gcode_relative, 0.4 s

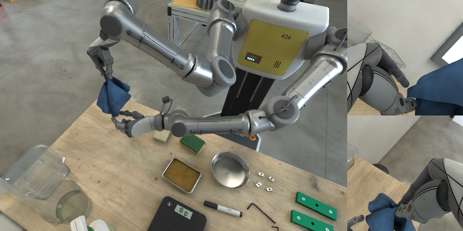R 597 -469 311, 19 19 -96, 9 -98 -17, 0, tips 17 43 136, 18 56 136, 7 49 67, -11 46 60. L 646 -427 162, -14 -97 -21, -98 17 -13, 12, tips 15 -31 135, 17 -70 136, 7 -47 80, -11 -43 71. Camera 948 -49 759, -54 -26 -80, -44 90 1

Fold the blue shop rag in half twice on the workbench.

T1 G91 G1 X0.1 Y0.1 Z0.0
T2 G91 G1 X0.0 Y0.1 Z0.0 A0.0 B0.0 C0.0 S0.0
T2 M100 (thumb) 1.0 -7.7 0.0
T2 M100 (index) 1.1 7.9 0.1
